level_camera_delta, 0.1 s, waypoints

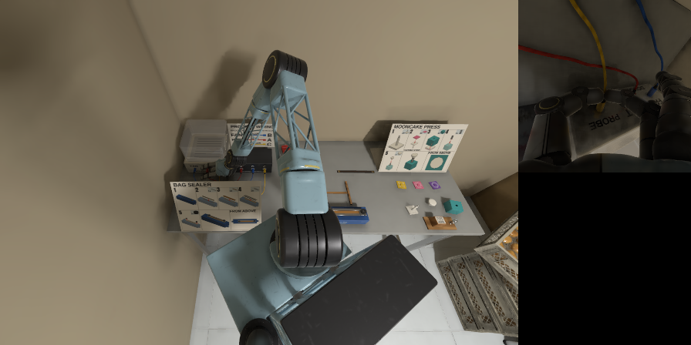R -241 1052 661, -48 86 19, -88 -45 -17, 0, tips 0 -13 157, 30 95 176, 0 8 160, -30 95 177. Base. Head -32 57. Camera 1091, 0 84 54, 100 0 0

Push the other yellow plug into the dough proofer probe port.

R500500499499501501501t500503497i500514493m500493495r500514492 B500500501 E502500
